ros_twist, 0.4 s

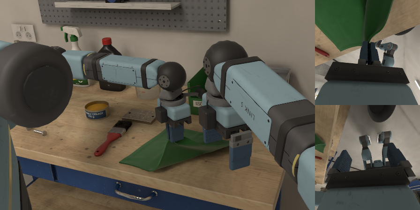R 508 52 1138, 0 0 -100, 0 -100 0, 94. L 518 351 1010, 1 0 -100, 13 -99 0, 5. Camera 199 -507 1536, 28 86 -43, 94 -34 -7

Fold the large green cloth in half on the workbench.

right_twist: {linear: {x: 0.000, y: 0.000, z: 0.000}, angular: {x: 0.00, y: 0.00, z: 0.00}}
right_gripper: {position: 0.094}
left_twist: {linear: {x: -0.055, y: 0.045, z: -0.012}, angular: {x: -0.01, y: 0.00, z: 0.49}}
left_gripper: {position: 0.006}
